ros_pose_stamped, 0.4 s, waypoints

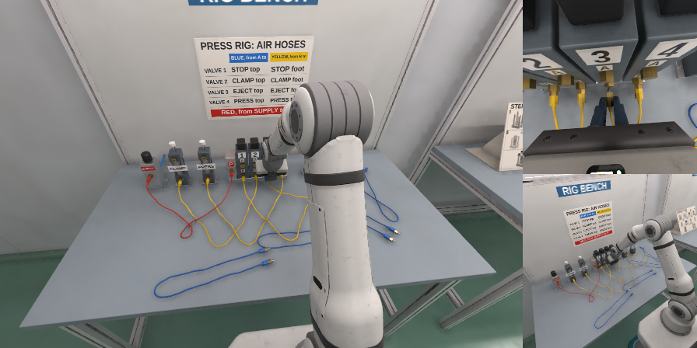R 665 42 854, 43 0 -90, 0 -100 0, 12. Base. Head -6 40. Camera 8 141 1431, 76 -8 -64, -10 -99 0
pose: {position: {x: 0.6647, y: 0.0421, z: 0.8544}, orientation: {x: -0.975, y: -0.001, z: -0.220, w: 0.002}}
gripper: {position: 0.0120}
base: {forward: 0.0000, left: 0.0000, turn_left: 0.000}
head: {pan: -0.103, tilt: 0.697}

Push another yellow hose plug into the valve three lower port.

pose: {position: {x: 0.6730, y: 0.0418, z: 0.8558}, orientation: {x: -0.975, y: -0.001, z: -0.221, w: 0.002}}
gripper: {position: 0.0000}
base: {forward: 0.0002, left: 0.0000, turn_left: 0.000}
head: {pan: -0.102, tilt: 0.698}
